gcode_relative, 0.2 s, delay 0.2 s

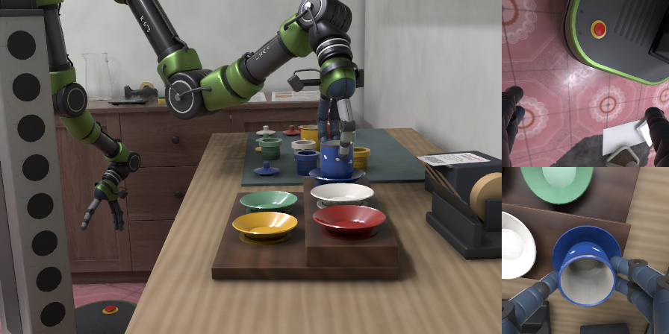R 181 -777 901, 0 0 -100, 50 87 0, 50, tips 0 -33 145, 12 34 147, -12 34 146. L 218 278 484, -28 -10 -95, -93 -23 30, 126, tips 0 75 145, 12 -74 147, -12 -74 147. Base. Camera -596 -1468 1114, 62 75 -23, 76 -65 -3

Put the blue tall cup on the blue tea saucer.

T1 G91 G1 X0.0 Y0.0 Z0.0 A0.0 B0.0 C0.0 S49.4
T1 M100 (thumb) 0.0 -11.1 2.0
T1 M100 (index) 0.0 11.0 2.0
T1 M100 (middle) 0.0 9.0 2.0
